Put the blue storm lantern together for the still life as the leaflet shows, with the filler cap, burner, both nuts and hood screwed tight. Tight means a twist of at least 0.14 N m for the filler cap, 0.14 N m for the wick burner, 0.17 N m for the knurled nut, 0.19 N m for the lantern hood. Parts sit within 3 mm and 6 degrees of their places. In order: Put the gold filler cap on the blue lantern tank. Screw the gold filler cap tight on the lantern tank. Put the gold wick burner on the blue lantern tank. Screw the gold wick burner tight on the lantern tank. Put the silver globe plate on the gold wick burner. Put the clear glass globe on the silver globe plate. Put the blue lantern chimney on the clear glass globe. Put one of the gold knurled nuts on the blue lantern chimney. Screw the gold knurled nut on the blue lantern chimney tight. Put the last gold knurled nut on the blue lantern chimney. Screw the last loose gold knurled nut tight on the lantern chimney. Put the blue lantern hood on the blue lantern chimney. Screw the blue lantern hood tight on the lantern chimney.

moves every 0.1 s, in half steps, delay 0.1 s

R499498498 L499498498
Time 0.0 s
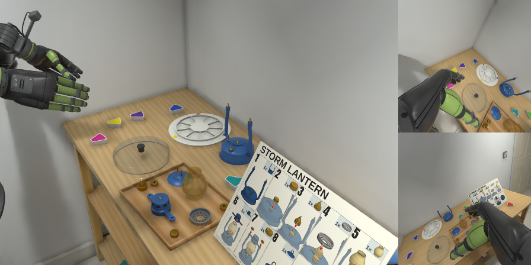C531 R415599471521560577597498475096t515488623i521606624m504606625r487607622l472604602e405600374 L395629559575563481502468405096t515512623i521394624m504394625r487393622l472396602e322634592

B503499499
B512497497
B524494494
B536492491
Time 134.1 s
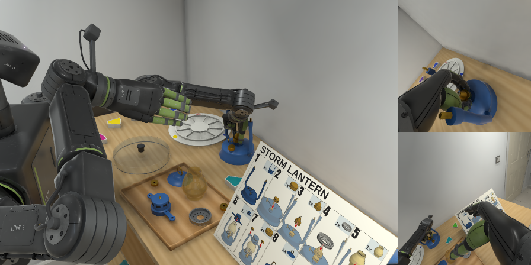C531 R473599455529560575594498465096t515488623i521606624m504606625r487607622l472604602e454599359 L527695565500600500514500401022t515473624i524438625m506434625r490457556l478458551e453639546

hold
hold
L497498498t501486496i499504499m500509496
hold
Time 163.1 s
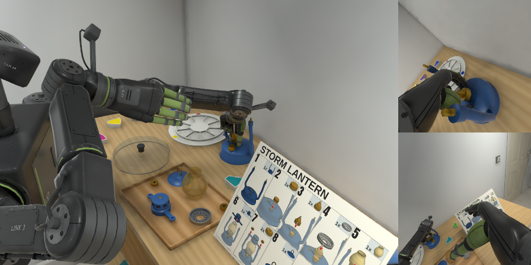C531 R473599455529560575594498465096t515488623i521606624m504606625r487607622l472604602e454599359 L524695565500600500516500401046t515483625i523423625m506423625r490460567l479460559e452643548

hold
Lt500494500i500505500m500505500
hold
Li500505500m500505500
Lt500495500i500505500m500505500
Lt500495500i500505500m500505500
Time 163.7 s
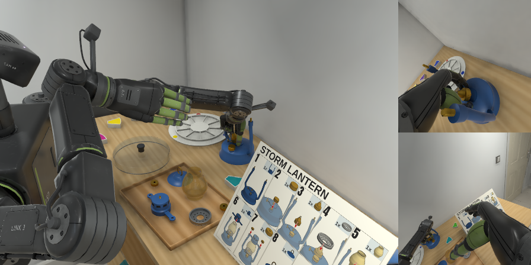C531 R473599455529560575594498465096t515488623i521606624m504606625r487607622l472604602e454599359 L524695565500600500516500401035t515478625i523428625m506428625r490460567l479460559e452643548

Lt500495500i500505500m500505500
Lt500498500i500505500m500505500
Li500501500m500501500
Lt500492498i500502499m500502499r500500499
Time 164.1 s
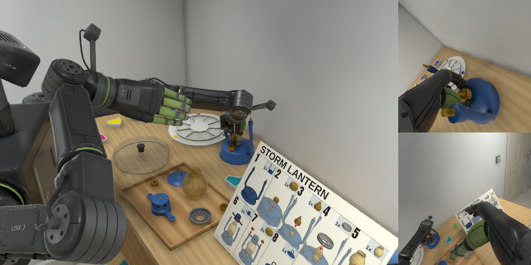C531 R473599455529560575594498465096t515488623i521606624m504606625r487607622l472604602e454599359 L524695565500600500516500401028t515476625i524433626m506433626r490460567l479460559e452643548

Lt501486496i499504498m500504498r500500497l500500497
Lt501484495i499507498m499507497
Lt501486496r500500497
Li499509498r500500497l501499498
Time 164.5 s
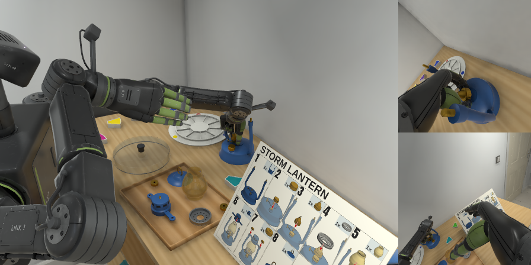C531 R473599455529560575594498465096t515488623i521606624m504606625r487607622l472604602e454599359 L524696565500600500516500401026t515473624i523432625m506432625r490460564l479460557e452643548

Lt500491499i500506499m500505499r500500497l501499498
Lr500500497l501499498
Lt501491498r500500497l500500498
Lt501490497l500500498
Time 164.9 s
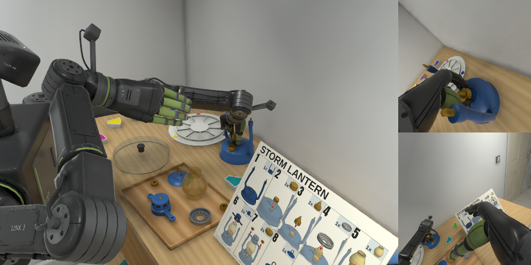C531 R473599455529560575594498465096t515488623i521606624m504606625r487607622l472604602e454599359 L524696565500600500516500401026t515473625i524433625m506433625r490460561l479459555e452643548

Li499505499r500499497l500500498
hold
L498490499
L497478498r500499499l500499499
